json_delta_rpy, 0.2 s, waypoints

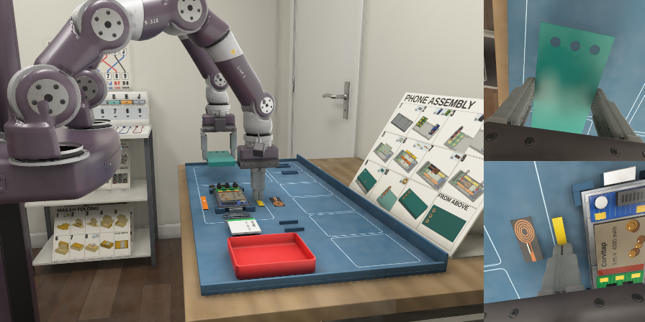R 481 -15 23, 0 0 -100, -100 1 0, 1. L 415 227 77, 0 0 -100, 100 -1 0, 75. Base. Camera 274 -927 324, 18 96 -22, 98 -18 -1

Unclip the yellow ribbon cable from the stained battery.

{"right": {"position": {"x": -0.3, "y": 0.1, "z": 2.7}, "rotation": {"roll": 0.2, "pitch": -0.3, "yaw": 0.3}, "grip": 0.10}, "left": {"position": {"x": 0.6, "y": 0.5, "z": -0.2}, "rotation": {"roll": 0.4, "pitch": -0.2, "yaw": 0.6}, "grip": 0.69}, "base": {"forward": 0.1, "left": 0.0, "turn_left": 0.0}}
